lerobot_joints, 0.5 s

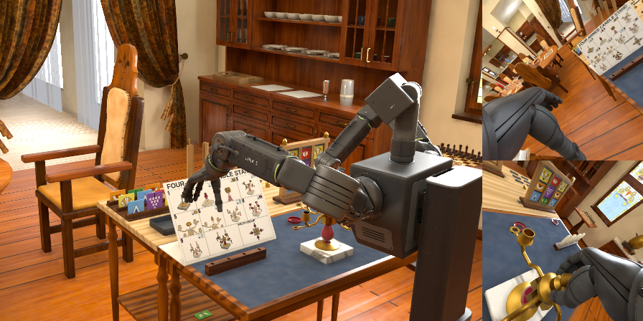R joints 128 29 -147 122 84 -77 154, 443 -245 198, 0 0 -100, 28 -96 0, 23, tips 12 20 105, 20 56 105, 5 55 105, -9 35 47, -18 35 43. L joints 52 126 -38 120 115 -58 6, 342 455 404, 0 0 -100, -100 0 0, 81, tips 13 10 103, 18 -89 104, 3 -90 105, -11 -90 102, -24 -88 86. Torso joints 762. Base. Camera -657 1361 918, 67 -69 -28, -71 -70 3
{"right_j1.pos": 128.4, "right_j2.pos": 29.3, "right_j3.pos": -146.7, "right_j4.pos": 122.4, "right_j5.pos": 84.3, "right_j6.pos": -77.3, "right_j7.pos": 153.9, "right_grip.pos": 29, "right_thumb_x.pos": 12.5, "right_thumb_y.pos": 19.6, "right_thumb_z.pos": 104.6, "right_index_x.pos": 19.6, "right_index_y.pos": 55.9, "right_index_z.pos": 105.1, "right_middle_x.pos": 5.2, "right_middle_y.pos": 55.2, "right_middle_z.pos": 105.3, "right_ring_x.pos": -8.7, "right_ring_y.pos": 35.1, "right_ring_z.pos": 47.4, "right_little_x.pos": -18.3, "right_little_y.pos": 34.6, "right_little_z.pos": 43.3, "left_j1.pos": 51.9, "left_j2.pos": 126.2, "left_j3.pos": -38.0, "left_j4.pos": 120.4, "left_j5.pos": 114.6, "left_j6.pos": -58.1, "left_j7.pos": 6.4, "left_grip.pos": 100, "left_thumb_x.pos": 12.6, "left_thumb_y.pos": 10.4, "left_thumb_z.pos": 103.3, "left_index_x.pos": 17.7, "left_index_y.pos": -89.1, "left_index_z.pos": 104.2, "left_middle_x.pos": 3.4, "left_middle_y.pos": -89.6, "left_middle_z.pos": 105.2, "left_ring_x.pos": -10.6, "left_ring_y.pos": -90.1, "left_ring_z.pos": 102.1, "left_little_x.pos": -23.7, "left_little_y.pos": -87.9, "left_little_z.pos": 85.7, "t1.pos": 761.9, "forward.pos": 0.0, "left.pos": 0.0, "turn_left.pos": 0.0}

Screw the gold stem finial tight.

{"right_j1.pos": 131.9, "right_j2.pos": 61.8, "right_j3.pos": -148.5, "right_j4.pos": 135.5, "right_j5.pos": 47.0, "right_j6.pos": -54.5, "right_j7.pos": 88.6, "right_grip.pos": 39, "right_thumb_x.pos": 12.5, "right_thumb_y.pos": 16.6, "right_thumb_z.pos": 104.6, "right_index_x.pos": 19.6, "right_index_y.pos": 59.9, "right_index_z.pos": 105.1, "right_middle_x.pos": 5.2, "right_middle_y.pos": 60.7, "right_middle_z.pos": 105.1, "right_ring_x.pos": -8.7, "right_ring_y.pos": 34.1, "right_ring_z.pos": 52.4, "right_little_x.pos": -18.3, "right_little_y.pos": 32.6, "right_little_z.pos": 48.3, "left_j1.pos": 51.9, "left_j2.pos": 126.2, "left_j3.pos": -38.0, "left_j4.pos": 120.4, "left_j5.pos": 114.6, "left_j6.pos": -58.1, "left_j7.pos": 6.3, "left_grip.pos": 100, "left_thumb_x.pos": 12.6, "left_thumb_y.pos": 10.4, "left_thumb_z.pos": 103.3, "left_index_x.pos": 17.7, "left_index_y.pos": -89.1, "left_index_z.pos": 104.2, "left_middle_x.pos": 3.4, "left_middle_y.pos": -89.6, "left_middle_z.pos": 105.2, "left_ring_x.pos": -10.6, "left_ring_y.pos": -90.1, "left_ring_z.pos": 102.1, "left_little_x.pos": -23.7, "left_little_y.pos": -87.9, "left_little_z.pos": 85.7, "t1.pos": 761.7, "forward.pos": -0.1, "left.pos": 0.0, "turn_left.pos": 0.0}
